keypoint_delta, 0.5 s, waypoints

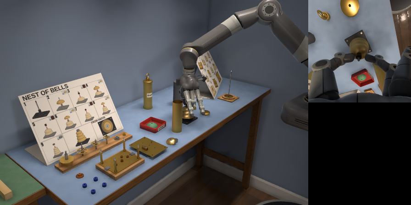R 173 618 1418, 0 100 0, 30 0 -95, 27, tips 0 -26 158, 30 124 157, 0 24 160, -30 124 157. Camera 701, 0 39 92, 100 0 0

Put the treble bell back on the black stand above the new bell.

R491421482498500516511499482t500489502i500502498m500512503r500500500
